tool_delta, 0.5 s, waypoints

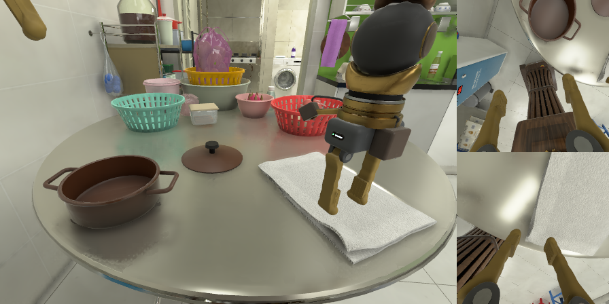R 177 200 265, 0 100 0, 93 0 38, 44. L -212 -17 177, 0 100 0, 76 0 65, 100. Camera 1019, 0 43 90, 100 -1 0

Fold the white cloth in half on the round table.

R705515511504500502510 L501500500500500500500
